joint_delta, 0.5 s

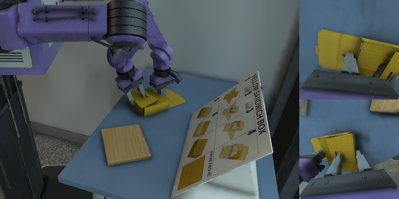R joints 98 13 55 114 -105 -61 12, 404 25 55, 32 17 -93, -81 -46 -36, 44. L joints 94 17 52 84 76 63 -10, 517 84 14, 7 3 -100, -86 -50 -8, 0. Torso joints 747. Base. Camera 349 -844 592, 10 84 -53, 99 -9 5

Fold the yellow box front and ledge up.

R492488499467521514469501 L498504502487512503477500 B500500500
